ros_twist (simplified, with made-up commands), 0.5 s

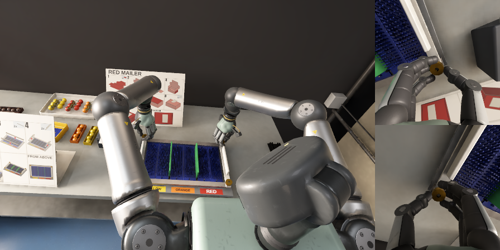R 628 -66 44, -7 0 -100, -51 86 3, 23, tips 0 -19 145, 23 10 145, 0 22 148, -23 11 145. L 634 331 46, -8 1 -100, 45 89 -3, 27, tips 0 21 145, 23 -8 144, 0 -24 148, -23 -10 144. Base. Camera -83 214 806, 73 -9 -68, -2 -99 11

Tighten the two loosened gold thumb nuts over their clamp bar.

right_twist: {linear: {x: 0.000, y: 0.000, z: 0.000}, angular: {x: 0.00, y: 0.00, z: 0.00}}
right_gripper: {position: 0.009}
right_thumb: {thumb_x: 0.000, thumb_y: 0.000, thumb_z: 0.000}
right_index: {index_x: 0.000, index_y: 0.000, index_z: 0.000}
right_middle: {middle_x: 0.000, middle_y: 0.000, middle_z: 0.000}
right_ring: {ring_x: 0.000, ring_y: 0.000, ring_z: 0.000}
left_twist: {linear: {x: 0.000, y: 0.000, z: 0.004}, angular: {x: 0.13, y: -0.01, z: 1.77}}
left_gripper: {position: 0.036}
left_thumb: {thumb_x: 0.000, thumb_y: 0.018, thumb_z: 0.001}
left_index: {index_x: 0.000, index_y: -0.027, index_z: 0.004}
left_middle: {middle_x: 0.000, middle_y: -0.004, middle_z: -0.002}
left_ring: {ring_x: 0.000, ring_y: -0.023, ring_z: 0.003}
cmd_vel: {linear: {x: 0.000, y: 0.000}, angular: {z: 0.000}}
